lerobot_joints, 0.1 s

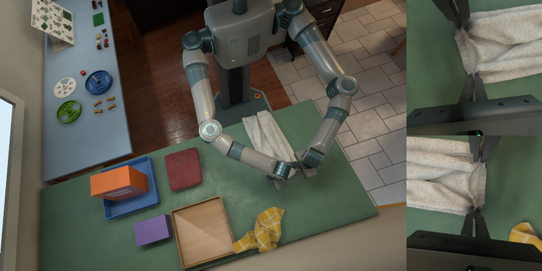R joints 78 11 -91 59 83 -83 -43, 722 -65 20, -5 -1 -100, 100 2 -5, 7. L joints 76 15 -88 64 80 -84 -39, 711 83 16, -5 0 -100, -100 -2 5, 7. Torso joints 693. Base. Camera 898 -292 1244, -40 -4 -91, 27 95 -16
{"right_j1.pos": 77.9, "right_j2.pos": 11.3, "right_j3.pos": -91.0, "right_j4.pos": 59.0, "right_j5.pos": 83.3, "right_j6.pos": -83.1, "right_j7.pos": -42.7, "right_grip.pos": 6, "left_j1.pos": 75.9, "left_j2.pos": 14.7, "left_j3.pos": -87.8, "left_j4.pos": 63.9, "left_j5.pos": 80.5, "left_j6.pos": -84.4, "left_j7.pos": -39.3, "left_grip.pos": 5, "t1.pos": 692.7, "forward.pos": 0.0, "left.pos": 0.0, "turn_left.pos": 0.0}

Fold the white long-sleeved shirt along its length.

{"right_j1.pos": 77.7, "right_j2.pos": 11.2, "right_j3.pos": -91.0, "right_j4.pos": 58.9, "right_j5.pos": 83.1, "right_j6.pos": -82.9, "right_j7.pos": -42.8, "right_grip.pos": 5, "left_j1.pos": 75.8, "left_j2.pos": 14.7, "left_j3.pos": -87.9, "left_j4.pos": 63.8, "left_j5.pos": 80.3, "left_j6.pos": -84.2, "left_j7.pos": -39.3, "left_grip.pos": 5, "t1.pos": 692.3, "forward.pos": -0.2, "left.pos": 0.0, "turn_left.pos": 0.0}
